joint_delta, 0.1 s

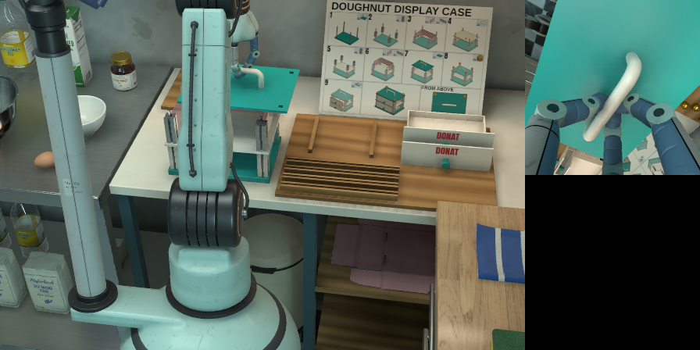R joints -5 15 90 -1 68 7, 484 43 250, -1 0 -100, 100 -3 -1, 0, tips 0 -13 145, 5 3 145, -4 3 145. Torso joints 280. Base. Camera -945 -283 1088, 77 15 -61, 17 -99 -3

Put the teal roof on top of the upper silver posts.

R470506499498496530540t500530479i466481465m535480463
